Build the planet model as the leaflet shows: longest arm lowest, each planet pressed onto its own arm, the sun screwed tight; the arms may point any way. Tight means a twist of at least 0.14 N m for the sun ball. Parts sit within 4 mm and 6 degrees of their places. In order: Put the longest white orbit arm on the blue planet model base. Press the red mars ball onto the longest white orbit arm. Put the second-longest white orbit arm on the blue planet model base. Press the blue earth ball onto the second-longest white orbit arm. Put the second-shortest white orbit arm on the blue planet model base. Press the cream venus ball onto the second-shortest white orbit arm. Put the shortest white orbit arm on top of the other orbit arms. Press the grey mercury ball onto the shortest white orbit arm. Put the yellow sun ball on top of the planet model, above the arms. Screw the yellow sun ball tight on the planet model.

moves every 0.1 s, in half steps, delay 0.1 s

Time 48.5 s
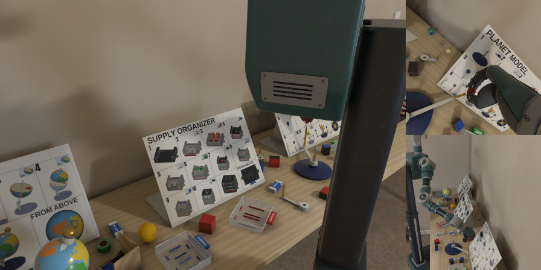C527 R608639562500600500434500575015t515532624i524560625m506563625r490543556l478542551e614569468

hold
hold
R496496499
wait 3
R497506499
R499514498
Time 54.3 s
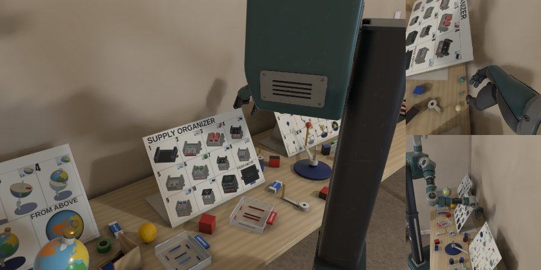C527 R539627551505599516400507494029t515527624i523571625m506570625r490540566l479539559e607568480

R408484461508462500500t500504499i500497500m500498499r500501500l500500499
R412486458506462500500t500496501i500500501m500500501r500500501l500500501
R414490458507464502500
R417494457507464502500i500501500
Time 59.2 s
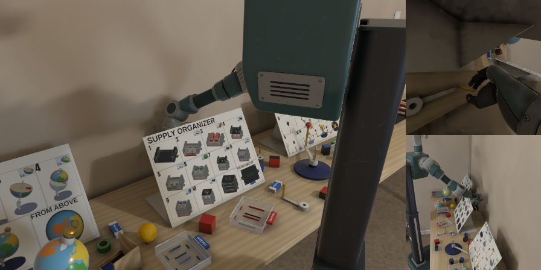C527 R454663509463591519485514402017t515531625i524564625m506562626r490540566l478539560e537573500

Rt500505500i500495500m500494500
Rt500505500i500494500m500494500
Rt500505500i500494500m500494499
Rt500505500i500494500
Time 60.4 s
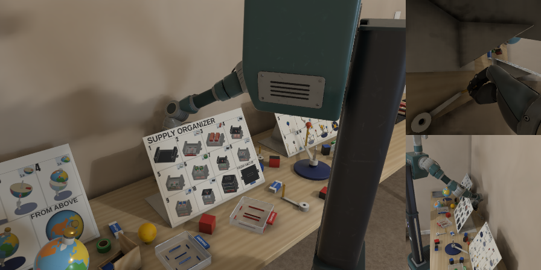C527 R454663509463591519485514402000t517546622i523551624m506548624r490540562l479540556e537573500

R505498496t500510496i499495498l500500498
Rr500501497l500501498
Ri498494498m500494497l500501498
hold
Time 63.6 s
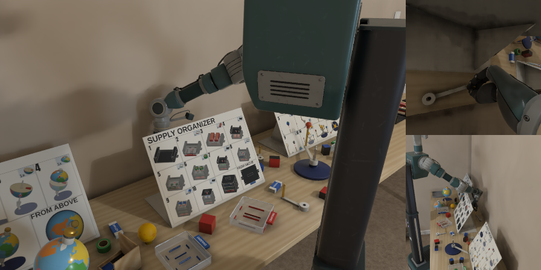C527 R460662512493591540505541409000t516547622i525553625m506548624r490543556l478542551e528567502

R503502495510496491500
R503502495506496494500
hold
hold
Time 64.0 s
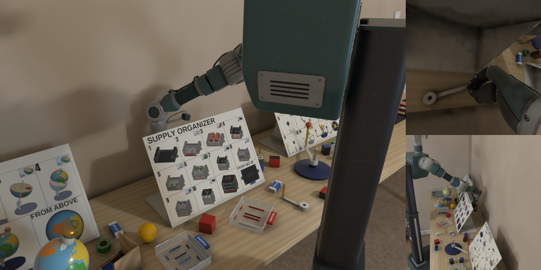C527 R460662512497589545511545411000t516547622i525553625m506548624r490543556l478542551e525567500

R499502498
R498506501503500501500
R496510501505498503500
R497516503507496502500
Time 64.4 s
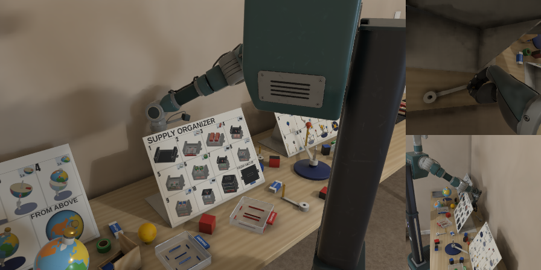C527 R460663513496589546510546412000t516547622i525552625m506547624r490543556l478542551e524567500

R495516504507496502500
R497514503507498502500
R498510501505498503500
R498508501
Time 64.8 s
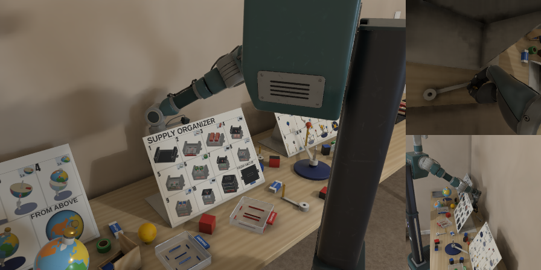C527 R459666514494586550512550414000t516547622i525552625m506547624r490543556l478542551e523568498

R499504498503500501500
R499502498
R501498497
R501492497
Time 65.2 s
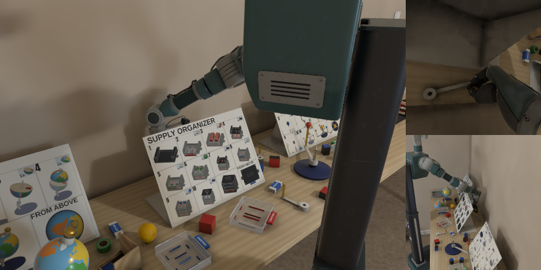C527 R458666514493586551512551415000t516547622i525552625m506547624r490543556l478542551e522569498

R501482497
R501470497
R501472497
R501480497
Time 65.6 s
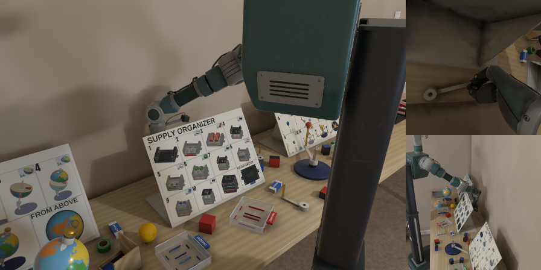C527 R459663514493586551512551415000t517547622i525553625m506547624r490543556l478542551e524567500

R499488498
hold
hold
hold
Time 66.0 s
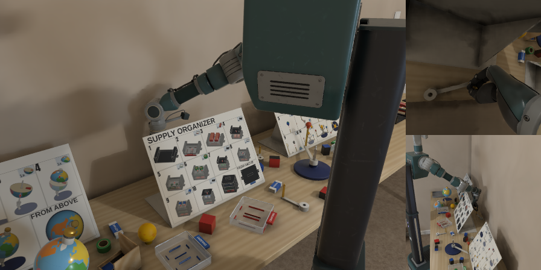C527 R458661514493586551511551415000t517547622i525553625m506547624r490543556l478542551e525566501

R501492497
R501482497
R503468497
R508454498500502500500
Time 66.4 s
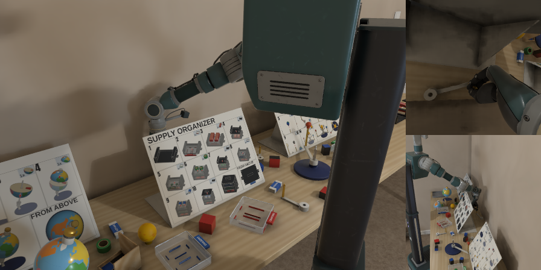C527 R458658514493586551511551415000t517547622i525553625m506547624r490543556l478542551e525565502

R515438500499510498500
R521424500499516498500
R523412499499520498500e536456535
R527406500499522498500
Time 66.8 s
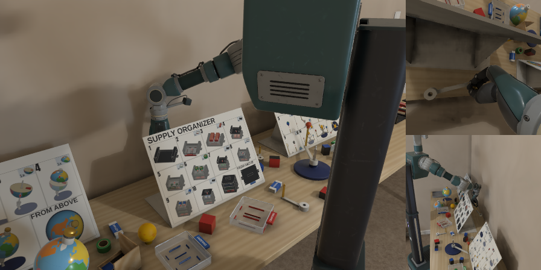C527 R462644515497586551505551414000t517547622i525553625m506547624r490543556l478542551e531560507

R534404500499522498500
R538406501499522496500
R538414501499520496500
R535424498499518498500
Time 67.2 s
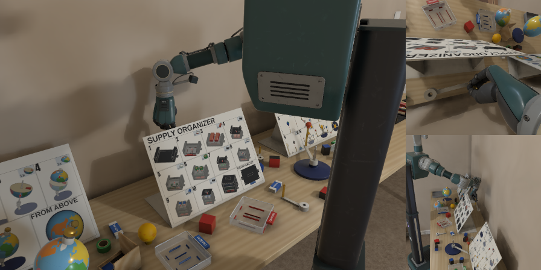C527 R469624515507586550492551414000t517547622i525553625m506547624r490543556l478542551e541550514

R530438497499514498500
R525450499499510498500
R516466499499506498500
R510478499499504498500
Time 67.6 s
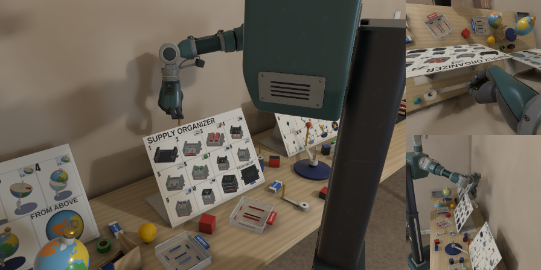C527 R475612515512586549484550415000t517547622i525553625m506547624r490543556l478542551e549544517

hold
R503496497
hold
hold
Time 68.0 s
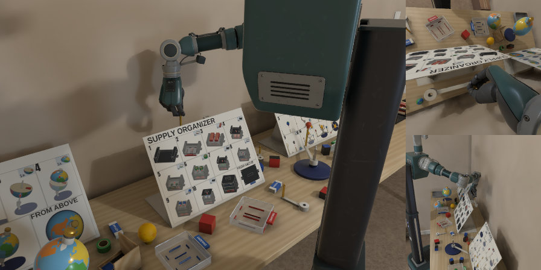C527 R476610515513587548484550415000t517547622i525553625m506547624r490543556l478542551e550543517

hold
B498495496
B495487490
B492478483
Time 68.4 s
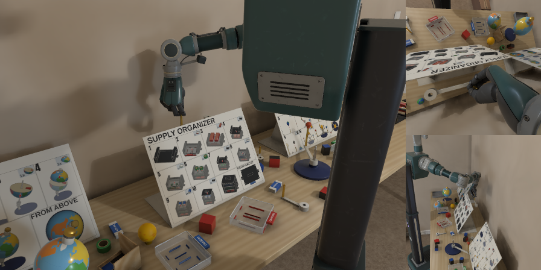C527 R478610516514586548483550415000t517547622i525553625m506547624r490543556l478542551e551543517

B489470477
B486463472
B484459469
B484457467
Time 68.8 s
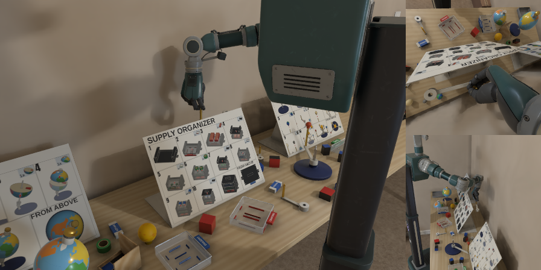C527 R498610532517587547477550417000t517547622i525553625m506547624r490543556l478542551e569543526

B484458468
R496498495 B485460470
B486465473
B489471477
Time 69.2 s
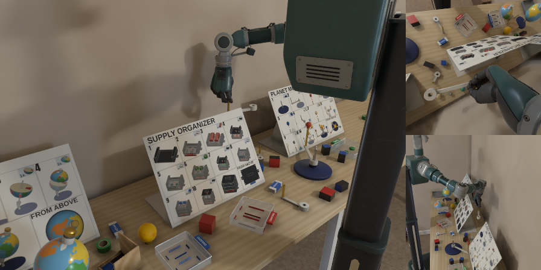C527 R525610549521587545469550419000t517547622i525553625m506547624r490543556l478542551e595543537

B492479483
B496488491
hold
hold
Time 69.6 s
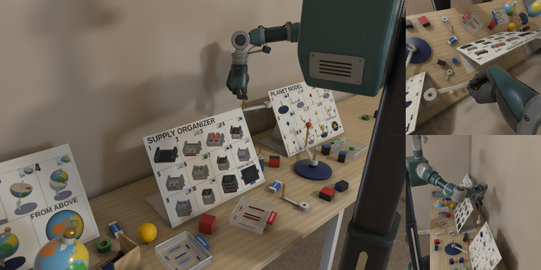C527 R539610556523587544466550420000t517547622i525553625m506547624r490543556l478542551e610543541

hold
hold
hold
hold
